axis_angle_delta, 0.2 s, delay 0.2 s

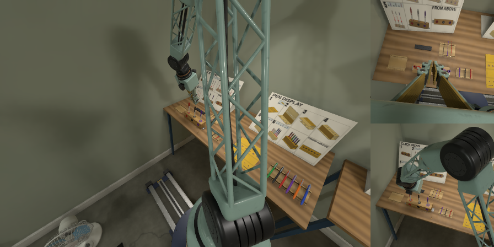R 607 -396 198, 1 -43 -90, -100 0 -1, 3. Camera 45 157 684, 58 -47 -67, -63 -78 0

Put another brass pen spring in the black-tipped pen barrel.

position: -0.3 0.3 -0.6; rotation: 0.62 0.71 -0.33 0.6; gripper: 0.0
